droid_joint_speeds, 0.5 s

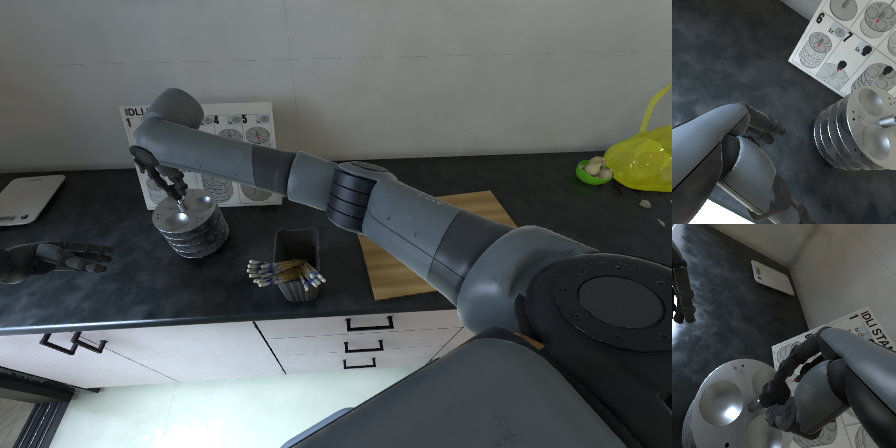R joints 69 12 -50 58 49 -61 18, 716 91 209, -2 2 -100, 82 58 0, 14, tips 17 25 124, 25 66 125, 6 45 64, -13 42 57. L joints 57 71 -81 66 -40 48 -160, 625 273 149, -22 -79 -57, -81 -18 56, 96, tips 17 13 122, 29 -106 123, 6 -107 125, -18 -107 121. Torso joints 757. Camera 119 -34 656, 57 -28 -77, -44 -90 0

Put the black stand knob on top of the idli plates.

[-0.01, -0.01, -0.01, -0.01, 0.00, 0.02, -0.01, 0.99, 0.000, 0.000, 0.000, 0.000, 0.000, 0.000, 0.000, 0.000, 0.000, 0.000, 0.000, 0.000, 0.00, 0.00, 0.00, 0.00, 0.00, 0.00, 0.00, 0.00, 0.000, 0.000, 0.000, 0.000, 0.000, 0.000, 0.000, 0.000, 0.000, 0.000, 0.000, 0.000, 0.000]
